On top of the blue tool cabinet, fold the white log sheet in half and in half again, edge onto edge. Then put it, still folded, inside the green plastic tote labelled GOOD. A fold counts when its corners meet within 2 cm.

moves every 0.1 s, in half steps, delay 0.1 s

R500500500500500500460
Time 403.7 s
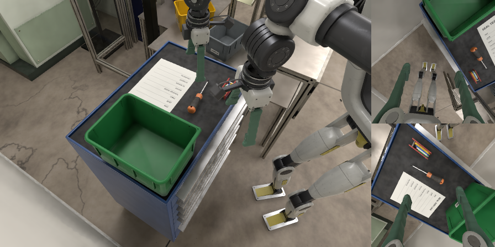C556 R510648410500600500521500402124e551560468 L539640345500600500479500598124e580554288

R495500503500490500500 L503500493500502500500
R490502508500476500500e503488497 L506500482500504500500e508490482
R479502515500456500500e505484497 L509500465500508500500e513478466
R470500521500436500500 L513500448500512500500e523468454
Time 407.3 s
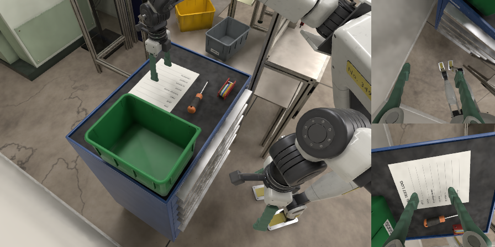C556 R478678433501600500550500587084e542589463 L551667299501600500517500599124e591578241

R498516500e501522506 L500518500e502522498
R500504498 L500504500e502508500
hold
R500500500
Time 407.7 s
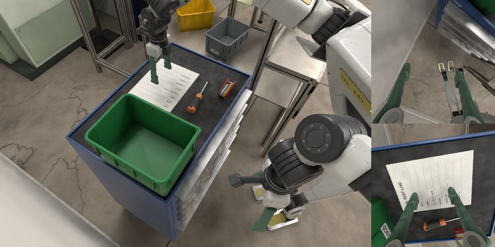C556 R478681433500600500550500587084e541595464 L551670299500600500517500599124e591583241

hold
hold
R500516500e500500502
R502532498500502500500e500500502
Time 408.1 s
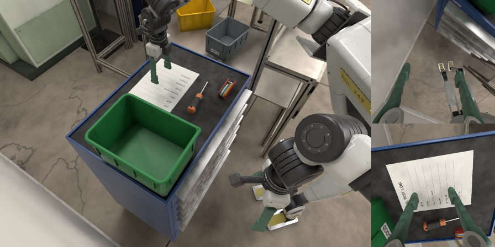C556 R477681433500600500550500587084e541594464 L551670299500600500517500599124e591583241

R501548496e501504504
R501558496498502500500e497512503
R502554498
R500544500
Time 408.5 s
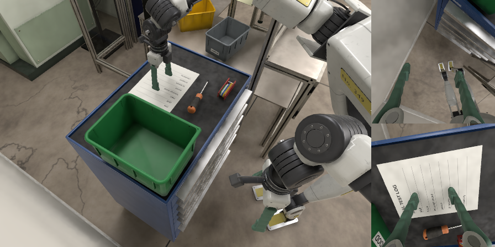C556 R478692433500600500551500586084e541595464 L551670299500600500517500599124e591583241

R500532500
R500524500500500500500
R500516500
R502514500
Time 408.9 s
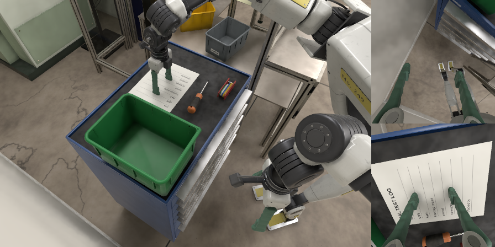C556 R478697433500600500551500586084e540599465 L551670299500600500517500599124e591583241

hold
R500514500
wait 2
R500512500
R500510500500500500490
R500508500500500500490
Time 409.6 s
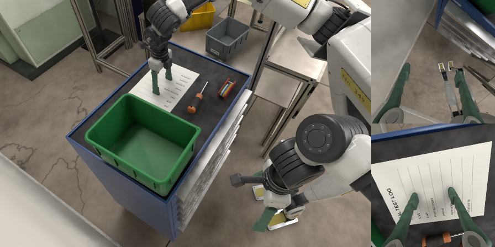C556 R478697433500600500551500586084e540599465 L552670299500600500517500599124e591583241

R500508500500500498490
R500510500500500498490
R500510502500500500490
R503510503500500500490
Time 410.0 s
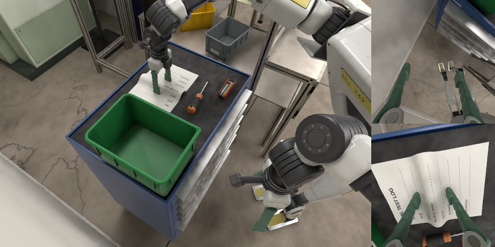C556 R478697432500600500551500586068e540599464 L552670299500600500517500599124e591583241

R502510502500500500490
R500510500500500500490
R500510500500500498490
hold
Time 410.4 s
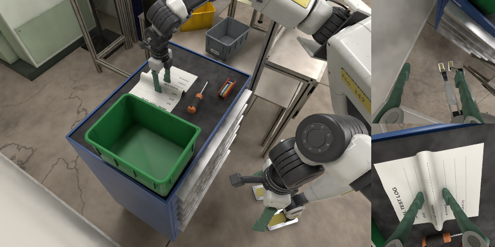C556 R478697432500600500551500586049e540599465 L552670299500600500517500599124e591583241

R500508502500500500492
hold
R500504502500500500490
R500498502
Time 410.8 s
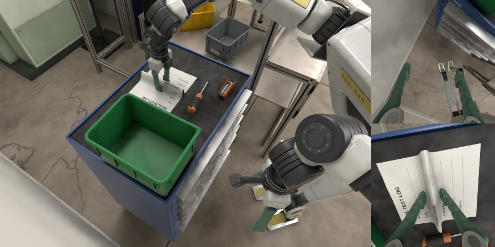C556 R478697432500600500551500586037e540599465 L552670299500600500517500599124e591583241

R500492502500500498490
R500484500500500500490
R500480500500500500490
R500478500500500500491
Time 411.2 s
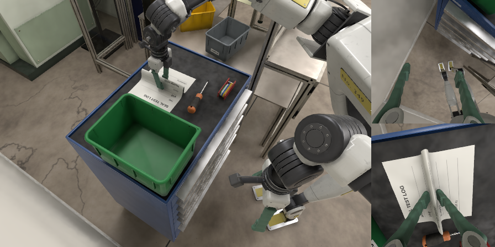C556 R478696433500600500551500586018e540598465 L551670299500600500517500599124e591583241

R500478500500500500494
R500474500
R500470500498500500500
R498468498493500504500
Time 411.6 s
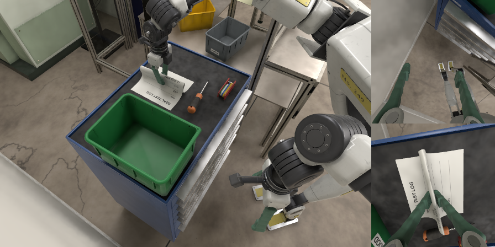C556 R478691433500600500551500586002e541596465 L551670299500600500517500599124e591583241

R497466497487500507500
R497456495478500513500
R496446491473500516500
R494448491469500519500e545502586
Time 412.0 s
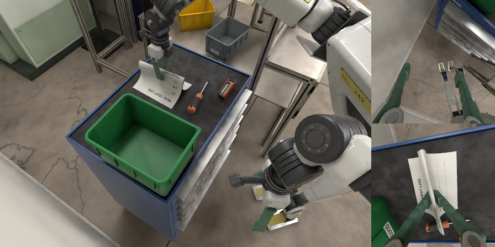C556 R477683432495599491551511585002e545593473 L551670299500600500517499599124e591583241

R494460491469500519500e547512586
R494476491467500517500e544528582
R494486489467500517500
R494494491469500517500
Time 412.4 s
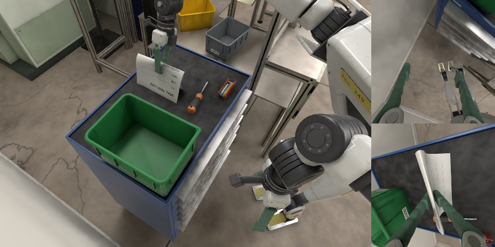C556 R476674430481593469548536580002e554596490 L551670299500600500517500599124e591583241

R494492491469500519500
R494490491467500519500
R502496502500500500500 L505498503
hold
